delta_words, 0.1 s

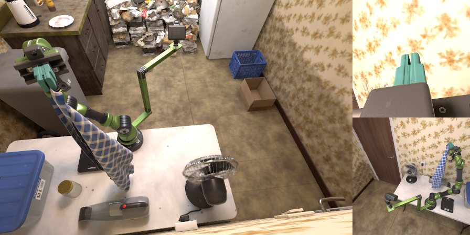R -267 271 260, 56 -23 -79, -82 -6 -56, 2. Camera 1819, 2 84 55, 100 -3 0

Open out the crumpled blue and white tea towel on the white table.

R left 1 near 1 ccw 6 tipright 1 open 2
